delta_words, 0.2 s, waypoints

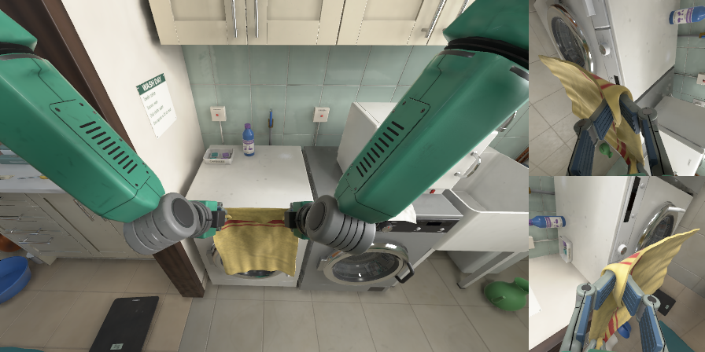R 70 395 320, -19 73 66, 0 67 -74, 3. L -111 394 321, 19 73 66, 2 -67 74, 3. Base. Head 0 39. Camera 1491, 0 63 78, 100 0 0

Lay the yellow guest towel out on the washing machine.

R right 7 down 1 cw 1 tipright 1 close 3 L left 7 down 2 ccw 1 tipleft 1 close 3 B562504497
